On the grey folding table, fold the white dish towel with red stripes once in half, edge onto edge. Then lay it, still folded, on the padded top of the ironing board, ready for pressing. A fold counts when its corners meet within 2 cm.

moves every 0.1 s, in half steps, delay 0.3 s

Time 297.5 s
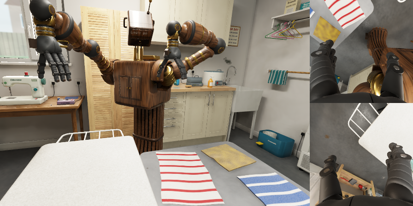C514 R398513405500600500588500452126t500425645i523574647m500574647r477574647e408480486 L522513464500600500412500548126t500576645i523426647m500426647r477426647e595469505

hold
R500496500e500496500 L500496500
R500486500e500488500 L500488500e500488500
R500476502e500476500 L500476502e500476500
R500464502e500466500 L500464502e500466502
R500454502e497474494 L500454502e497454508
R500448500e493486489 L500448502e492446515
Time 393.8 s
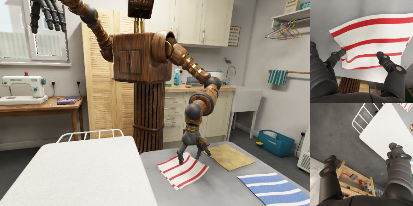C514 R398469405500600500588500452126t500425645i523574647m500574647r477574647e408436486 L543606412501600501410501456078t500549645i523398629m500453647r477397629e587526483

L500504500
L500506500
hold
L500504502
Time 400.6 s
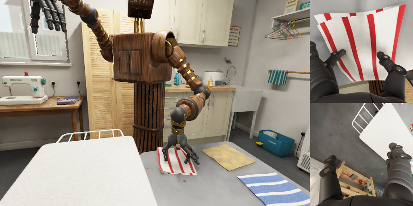C514 R398469405500600500588500452126t500425645i523574647m500574647r477574647e408435486 L529613421501600499401502516079t500549645i523398629m500453646r477397629e575541491

Lm500500501
hold
hold
Lt500501500
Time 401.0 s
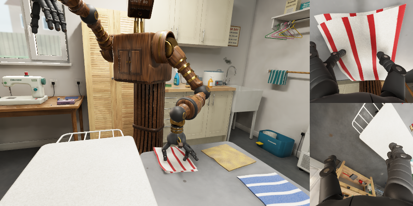C514 R398469405500600500588500452126t500425645i523574647m500574647r477574647e408435486 L528613424501600500400501500079t500550645i523398629m500453646r477397629e576541493

L499506510500494498500
L495506526500484498500m500499500
L491504537502476500500
L490504545502474500500t500501499
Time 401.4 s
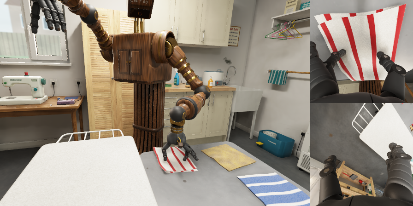C514 R398469405500600500588500452126t500425645i523574647m500574647r477574647e408435487 L528613424501600500400501500079t500549645i523398629m500453647r477397629e576541493

R502498502 L490504547500476498500
L490504547500480498500
L488504543502484500500t500501500
L487504543502490500500
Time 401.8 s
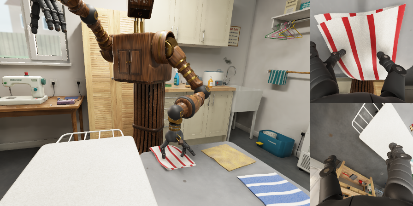C514 R398469405500600500588500452126t500425645i523574647m500574647r477574647e408436486 L526613432502600500402502483079t500550645i523398629m500453647r477397629e577541498

L487504541
L489504539500498500500
L494506531500496500500
Lt500500501
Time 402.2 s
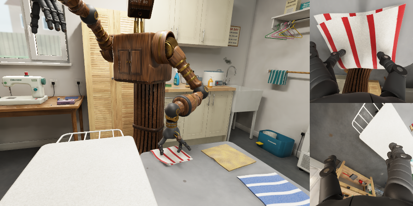C514 R398469405500600500588500452126t500425645i523574647m500574647r477574647e408436486 L524613441502600500404502473080t500550644i523398629m500453647r477397629e577542505

L501506506
hold
hold
hold
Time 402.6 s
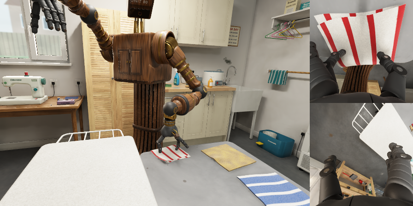C514 R398469405500600500588500452126t500425645i523574647m500574647r477574647e408436486 L522613445502600500404502472079t500550645i523398629m500453646r477397629e577542509

hold
hold
L502506502
hold
